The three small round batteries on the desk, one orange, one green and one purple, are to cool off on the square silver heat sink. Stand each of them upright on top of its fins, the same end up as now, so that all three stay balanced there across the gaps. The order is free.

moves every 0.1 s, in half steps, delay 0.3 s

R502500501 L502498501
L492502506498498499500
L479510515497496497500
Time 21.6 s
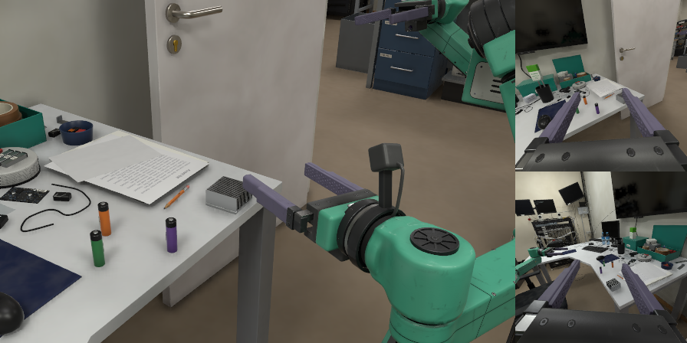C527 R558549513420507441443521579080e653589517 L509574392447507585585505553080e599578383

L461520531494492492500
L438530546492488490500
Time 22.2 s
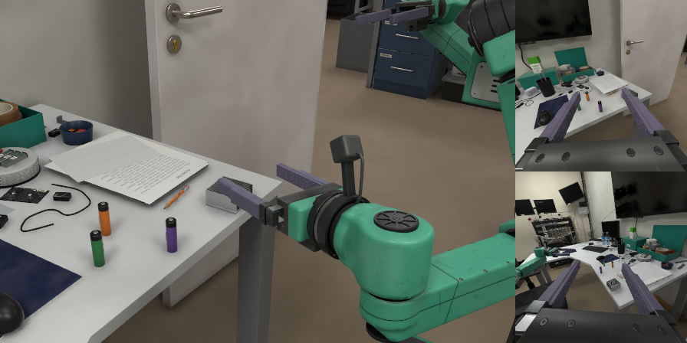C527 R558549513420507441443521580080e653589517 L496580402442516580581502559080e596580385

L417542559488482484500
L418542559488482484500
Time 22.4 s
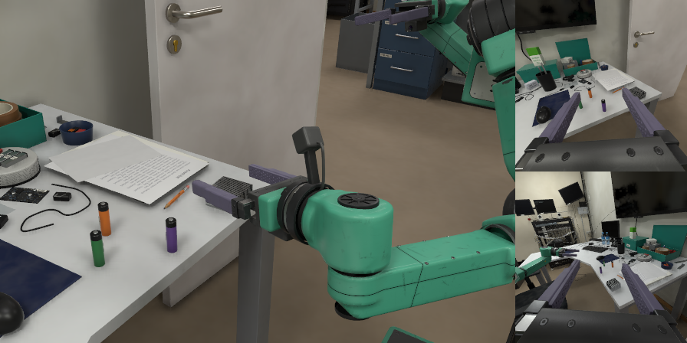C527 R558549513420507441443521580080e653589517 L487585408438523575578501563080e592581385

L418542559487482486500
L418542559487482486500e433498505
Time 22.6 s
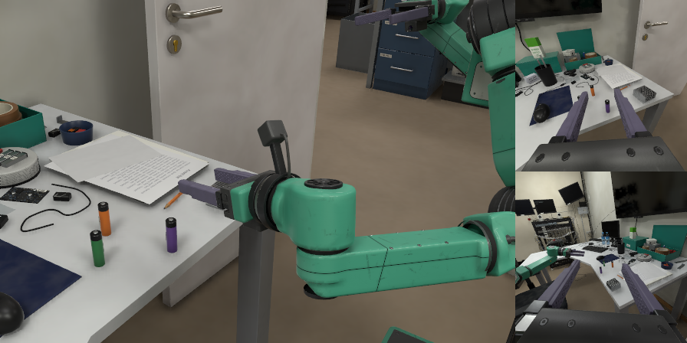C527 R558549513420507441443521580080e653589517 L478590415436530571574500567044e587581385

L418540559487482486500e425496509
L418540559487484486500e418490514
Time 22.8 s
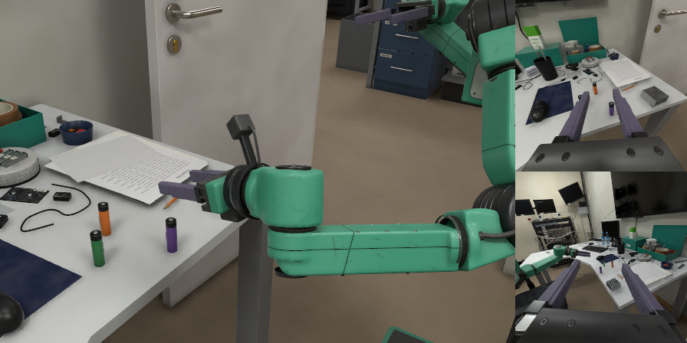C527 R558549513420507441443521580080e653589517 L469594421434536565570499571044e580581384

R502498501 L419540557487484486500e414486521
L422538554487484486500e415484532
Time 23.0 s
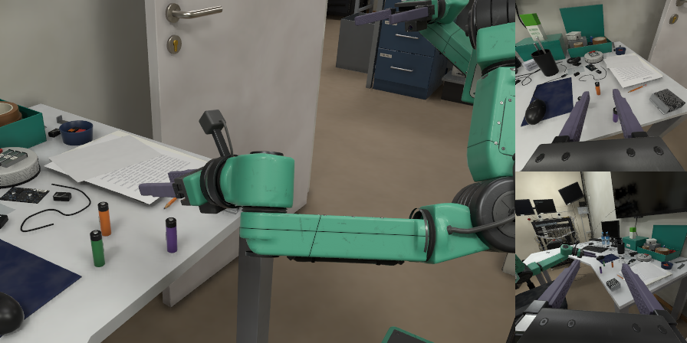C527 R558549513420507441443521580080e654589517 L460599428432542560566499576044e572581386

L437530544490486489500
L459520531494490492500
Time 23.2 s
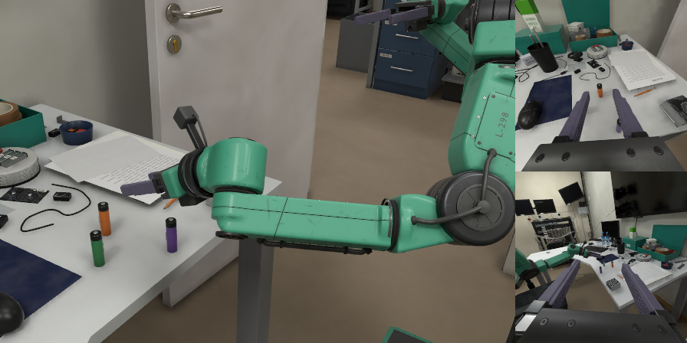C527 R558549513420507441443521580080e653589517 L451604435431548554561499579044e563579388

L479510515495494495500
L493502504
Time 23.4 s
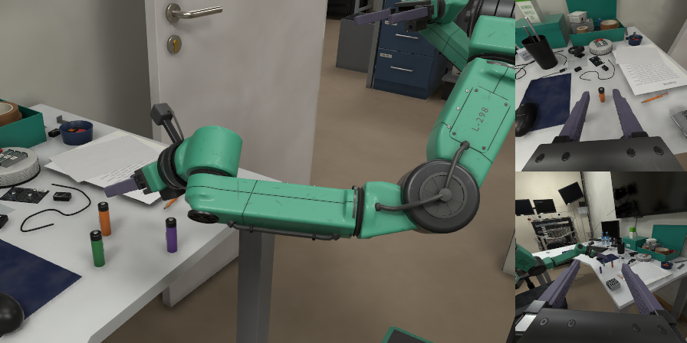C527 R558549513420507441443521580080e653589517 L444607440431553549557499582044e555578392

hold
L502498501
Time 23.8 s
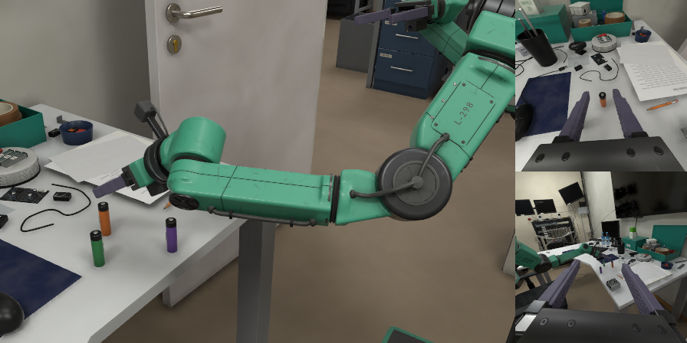C527 R558549513420507441443521580080e654589517 L441609442431556546555500583044e552577394

hold
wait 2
L504494499
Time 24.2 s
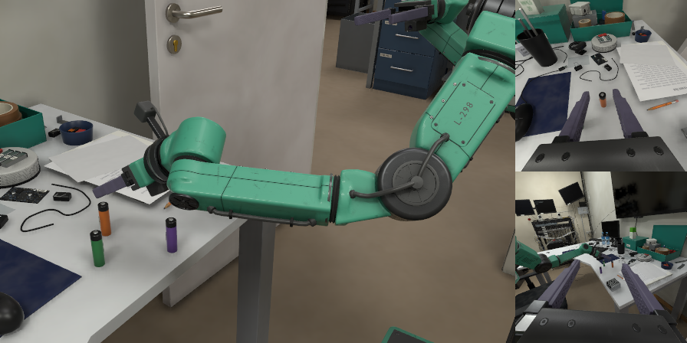C527 R558549513420507441443521579080e653589517 L441609442431556546555500583044e551577394

hold
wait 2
L499512504
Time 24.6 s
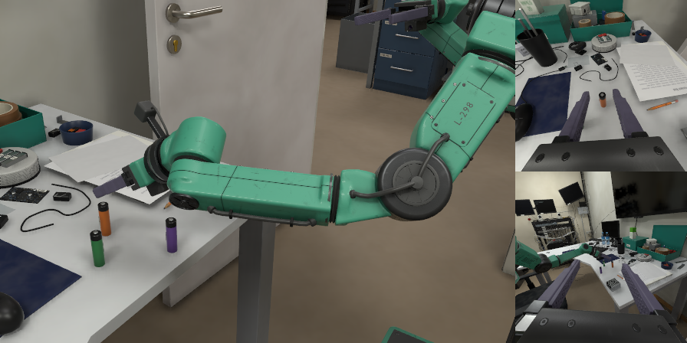C527 R558549513420507441443521579080e653589517 L441608442431556546555500583044e552577394

L494526507
L485544511
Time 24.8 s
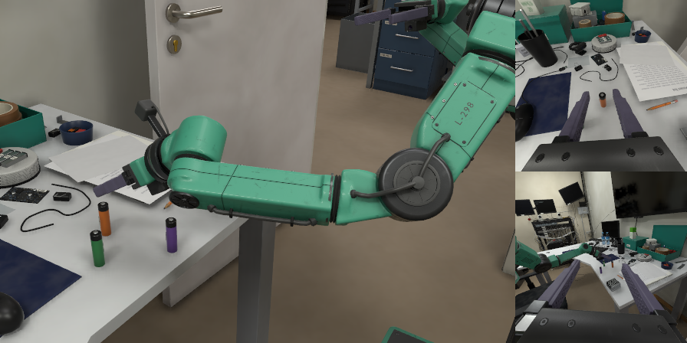C527 R558549513420507441443521579080e653589517 L441608442431556546555500583044e552577394

L478560513499498502500
L477558517
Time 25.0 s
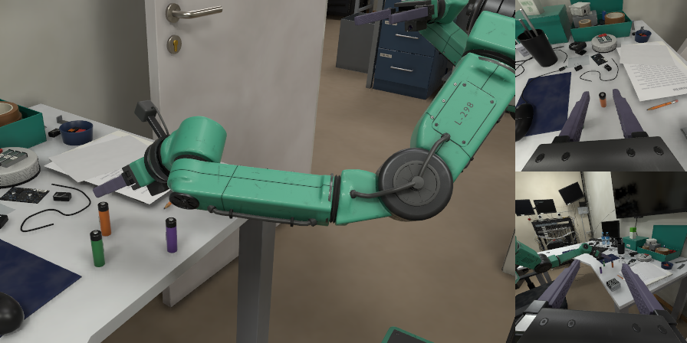C527 R558549513420507441443521579080e653589517 L441611442431556546555500583044e551577396

L479548515
L484532512
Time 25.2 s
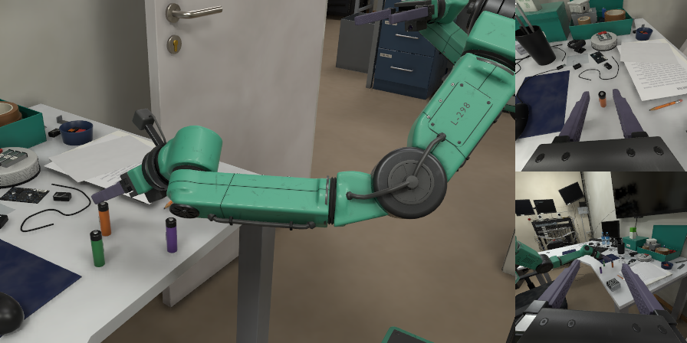C527 R558549513420507441443521580080e653589517 L438616444431556546555500583044e549578400

L490518508
L495508503
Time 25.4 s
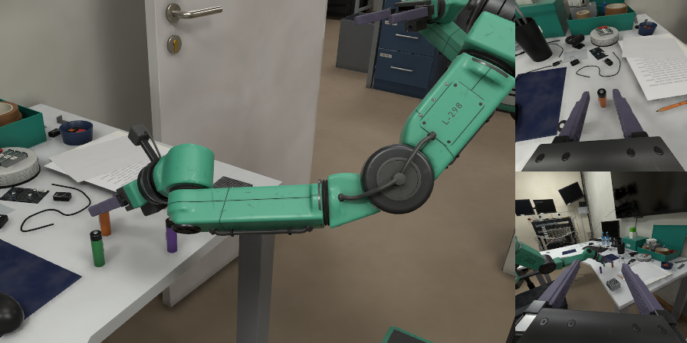C527 R558549513420507441443521580080e653589517 L436622446431555546555500583044e547578405

hold
hold
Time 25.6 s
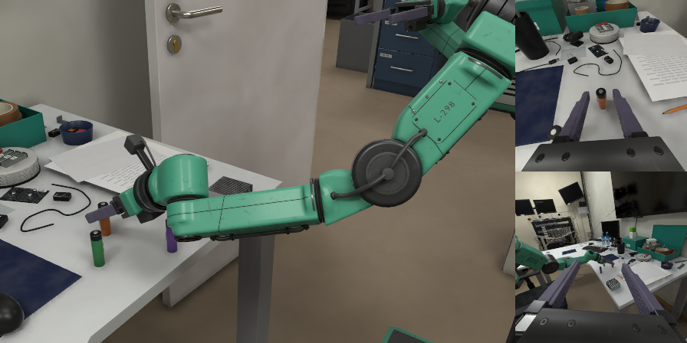C527 R558549513420507441443521580080e653589517 L434625447430555546555500584044e545578408

L502496499500500500460
L502498499500500500460
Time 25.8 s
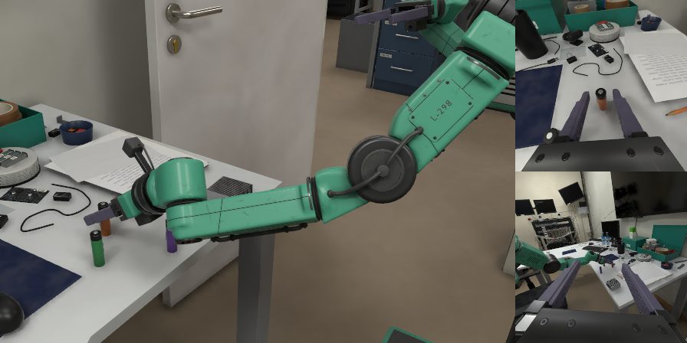C527 R558549513420507441443521580080e654589517 L433626447430555546555500584044e545578408

L502498501500500500460
L502498501500500500477
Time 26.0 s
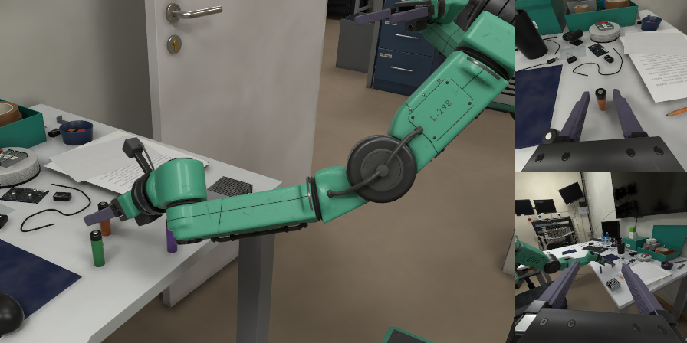C527 R558549513420507441443521579080e654589517 L433626447430555546555500584044e545578408

L502494501
L502482501
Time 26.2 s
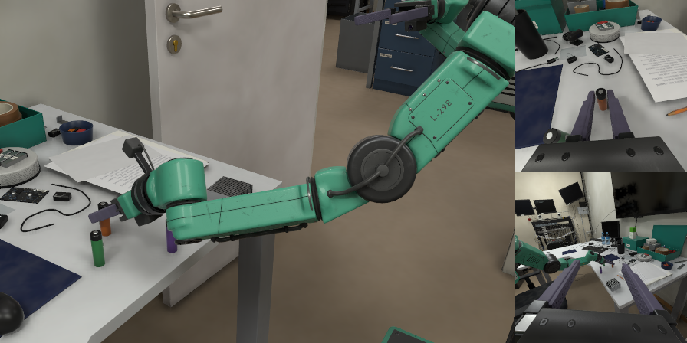C527 R558549513420507441443521579080e653589517 L433626447430555546555500584017e545578408

L504466501
L514446510500506500500
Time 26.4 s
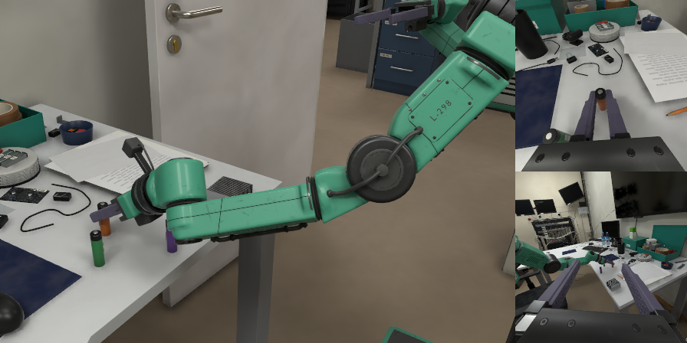C527 R558549513420507441443521579080e653589517 L433626447430556546555500584017e545578408

L526436519500512500500e512498470
L531448523500512500500e514502479
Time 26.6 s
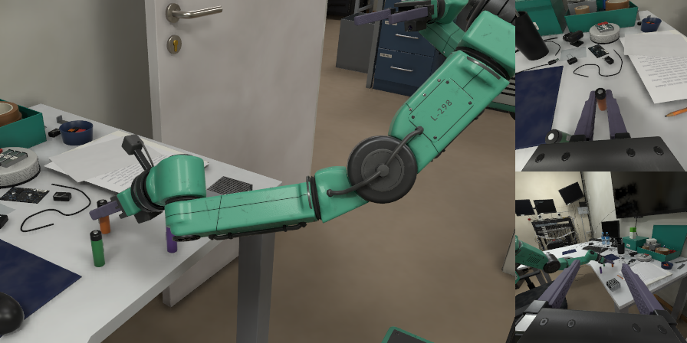C527 R558549513420507441443521579080e653589517 L434623447430556545555500584017e545577406

L530468520500508500500
L517486513
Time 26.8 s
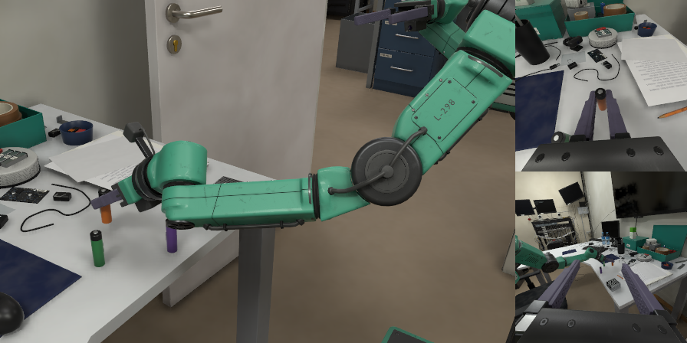C527 R558549513420507441443521579080e653589517 L436617449432556548558500582017e546577402

L507496506
hold
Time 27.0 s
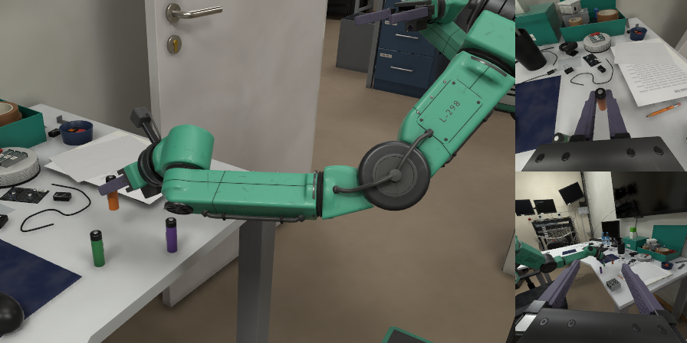C527 R558549513420507441443521579080e653589517 L439613451433556550560501580017e548578401

hold
L516496510500502500500
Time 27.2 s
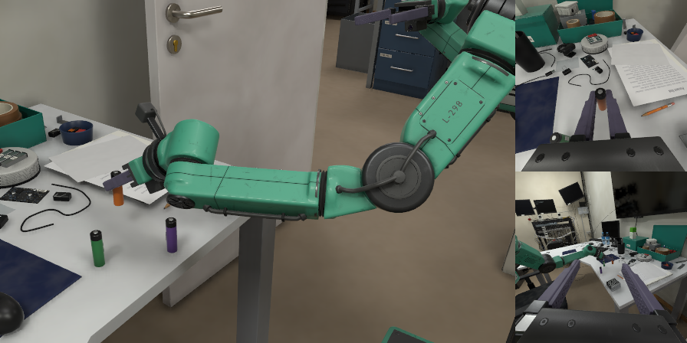C527 R558549513420507441443521579080e653589517 L440613452434556550560501580017e548578400

L533496523500504500500
L557494542500506500500
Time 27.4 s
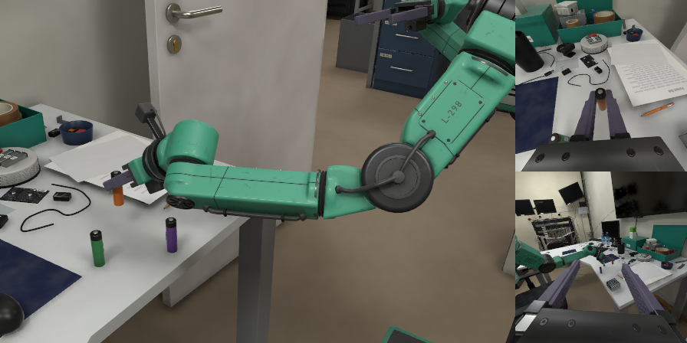C527 R558549513420507441443521579080e653589517 L439613452434556550561500580017e548578400

L577496555500506500500
L587496564502508501500
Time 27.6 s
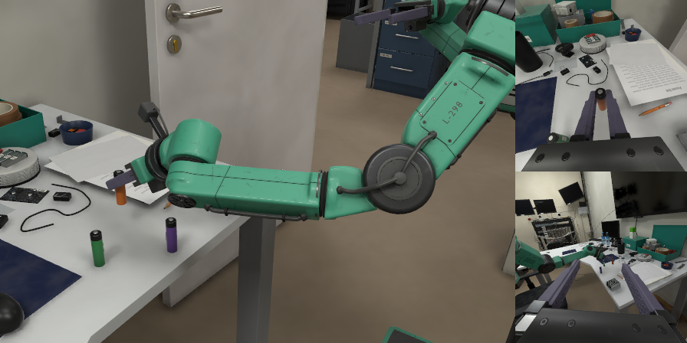C527 R558549513420507441443521579080e653589517 L443613454434556551561500579017e550578399

L592496569502510501500e542520497
L591496571501510498500e543522503
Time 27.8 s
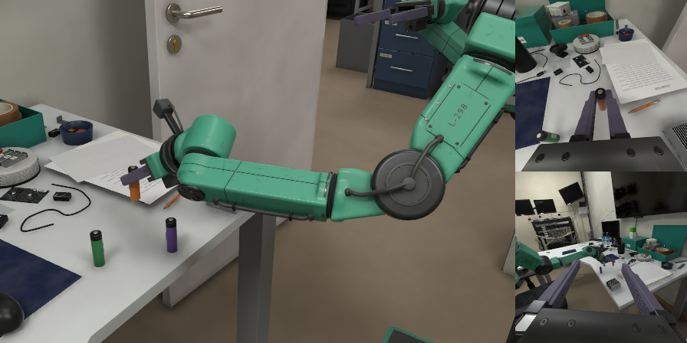C527 R558549513420507441443521579080e653589517 L450612460435556552563501578017e554580397

L591496571501508498500
L592498569500508500500
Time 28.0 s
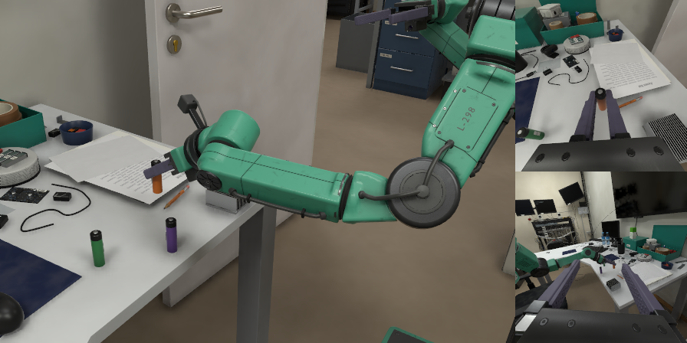C527 R558549513420507441443521579080e653589517 L460612467437555554565501576017e559582396

L588500566500508500500
L573510554500508500500
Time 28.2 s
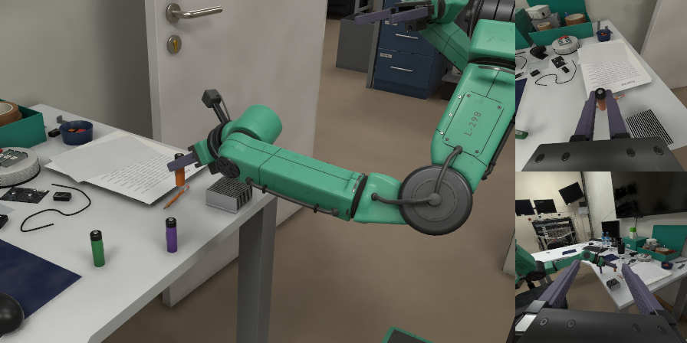C527 R558549513420507441443521579080e653589517 L469612474439556556567500574017e563584397

L552520538
L528524520
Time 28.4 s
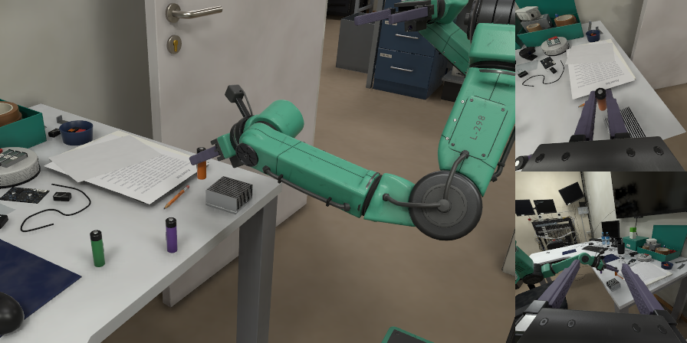C527 R558549513420507441443521579080e653589517 L479612481440556558569500572017e568586398

L511520505501502498500
L502510499
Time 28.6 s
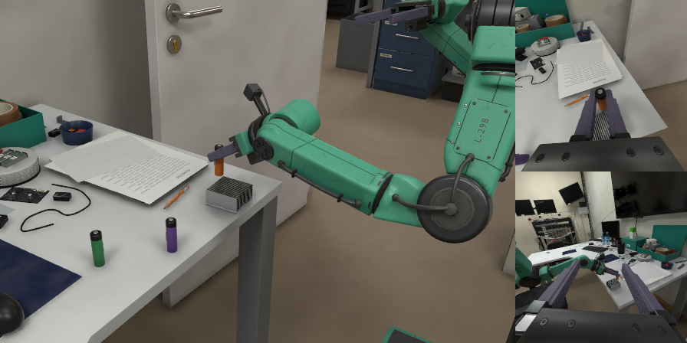C527 R558549513420507441443521579080e653589517 L485614486441556558571501571017e571588399

L501502498
hold
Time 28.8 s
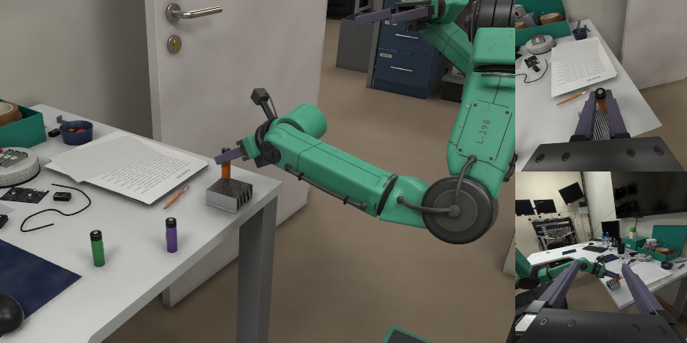C527 R558549513420507441443521579080e653589517 L486617487442556559571500570017e572588399

hold
hold
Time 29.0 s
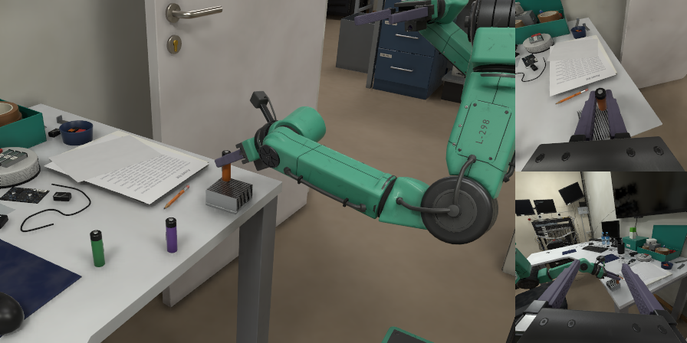C527 R558549513420507441443521579080e653589517 L486617486442556559571500570017e572588399

hold
L500500500
hold
hold
L501500498500500500519
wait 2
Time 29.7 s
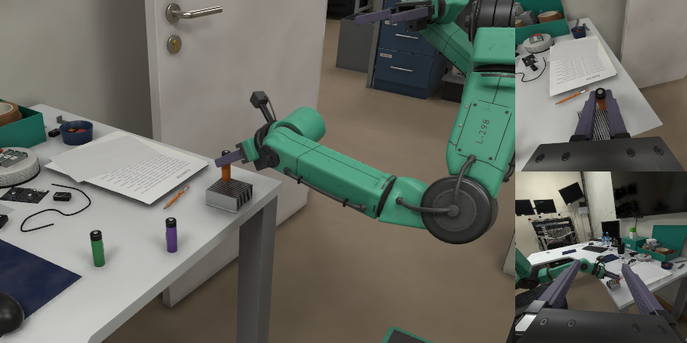C527 R558549513420507441443521579080e653589517 L486617487442556559571500570017e571588399

hold
L502496499
L513488489
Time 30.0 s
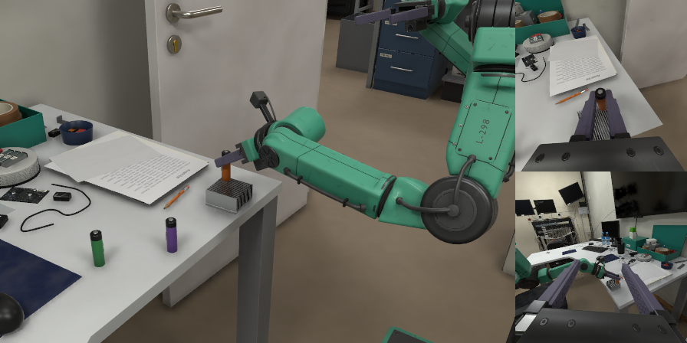C527 R558549513420507441443521579080e653589517 L486617486442556559571500570035e571588399

L522478479
L529472468500498500500
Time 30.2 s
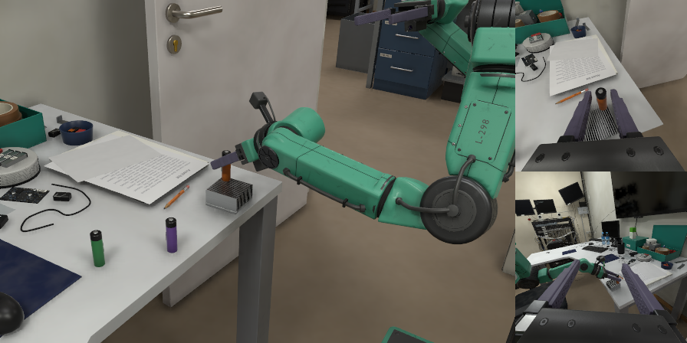C527 R558549513420507441443521579080e653589517 L486617486442556559571500570036e571588399

L525470459500496500508
L498480444500492500500
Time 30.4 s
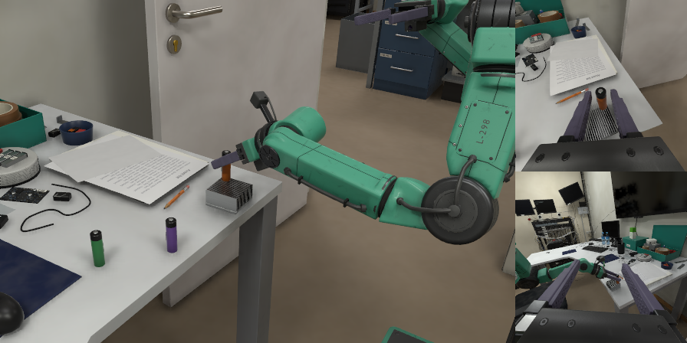C527 R558549513420507441443521579080e653589517 L487616485442556559571500570036e573587397

L467490429500490500500
L445498418500490500500
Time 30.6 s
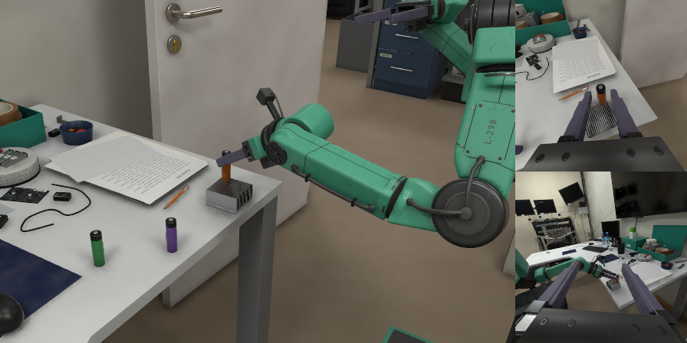C527 R558549513420507441443521579080e653589517 L490613481441556559571500571036e576586393

L432504412500490500500
L427506409500488500500
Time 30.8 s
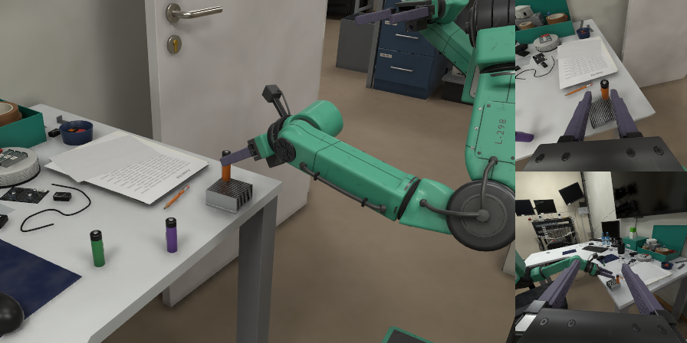C527 R558549513420507441443521579080e653589517 L489611475440556557568500573044e577584390

L429504409500488500500
L431504410499488502500e478486488
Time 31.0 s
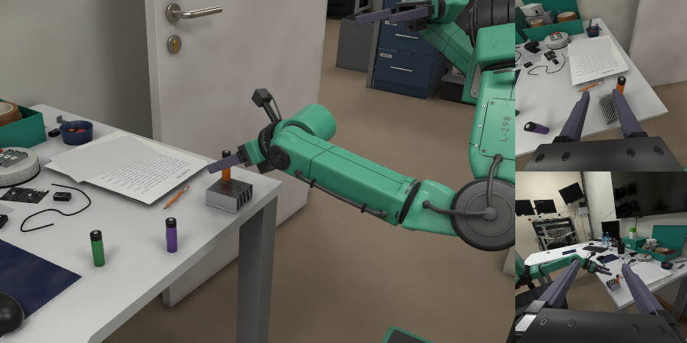C527 R558549513420507441443521579080e653589517 L482611466438556554566500575044e574581386

L429504409499486502500e476490496
L429504409500486500500e471490499
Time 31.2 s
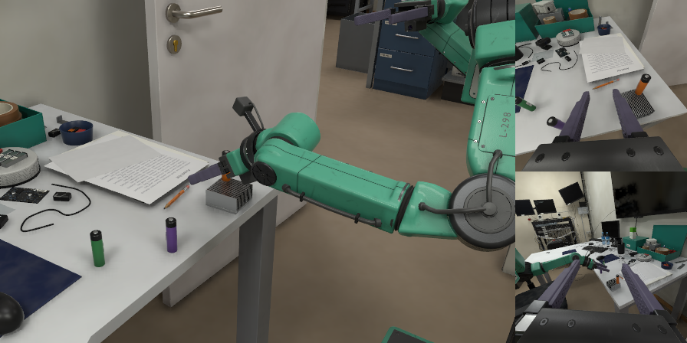C527 R558549513420507441443521579080e653589517 L474612456436557552562499578044e571579383

L430504412498488499500e468490502
L432504412498488499500
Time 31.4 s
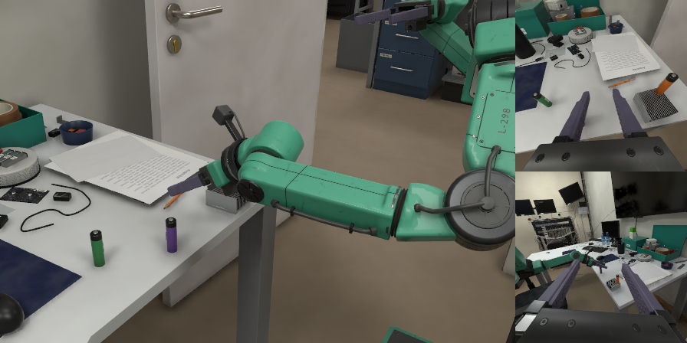C527 R558549513420507441443521579080e653589517 L466613446433556549559500581044e569578383

L437504417500488500500
L452504438499490502500
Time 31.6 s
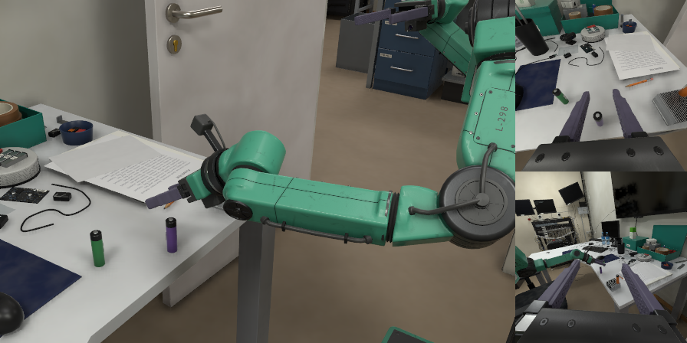C527 R558549513420507441443521579080e653589517 L458614437432557546555499583044e565577383

L471502459498494501500
L487500480
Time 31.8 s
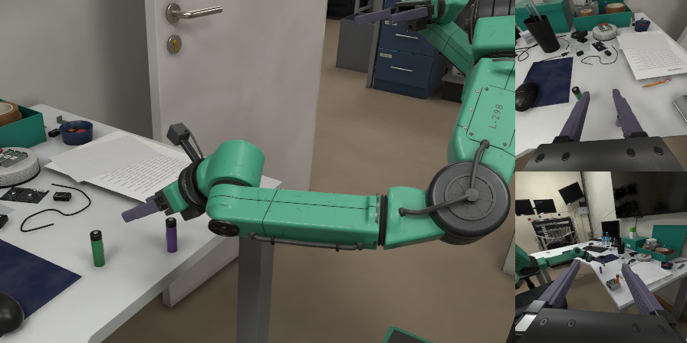C527 R558549513420507441443521580080e653589517 L451614428430557543552499585044e561576384

hold
L502500501500498500500
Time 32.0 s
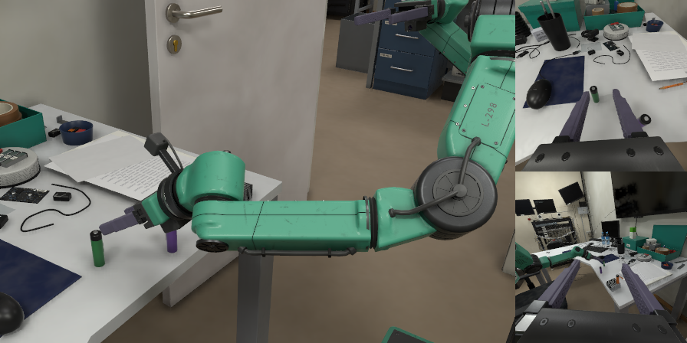C527 R558549513420507441443521580080e653589517 L446615422429557541549499587044e559575385

hold
hold
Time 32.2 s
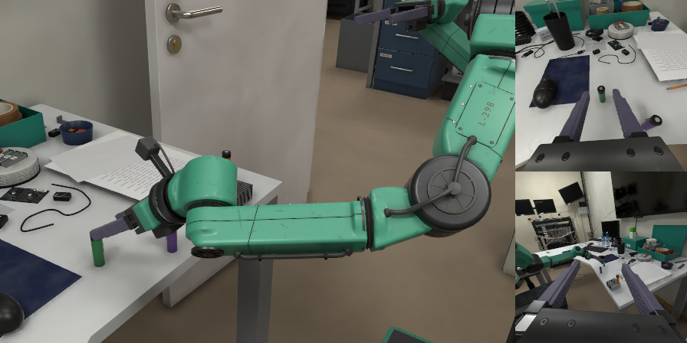C527 R558549513420507441443521579080e653589517 L445615420428557540549500587044e559575385

hold
hold
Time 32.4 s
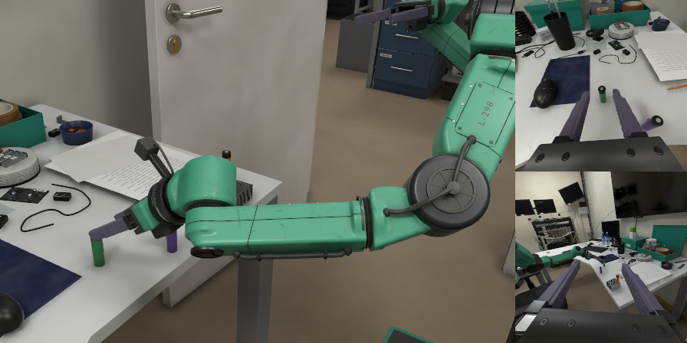C527 R558549513420507441443521579080e653589517 L445615420428557540549500587044e559575385

hold
L504496501
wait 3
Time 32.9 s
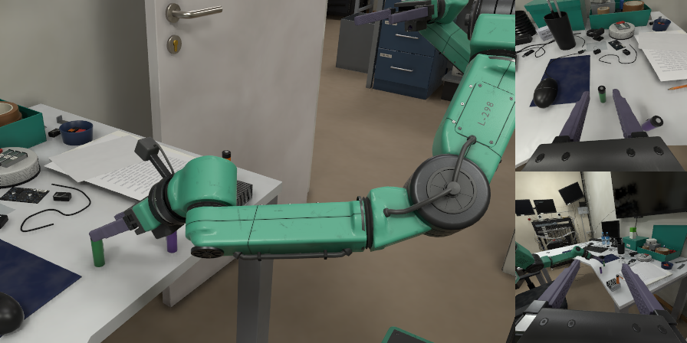C527 R558549513420507441443521579080e653589517 L445615420428557540548500587044e559575385

L492510506
L482524512
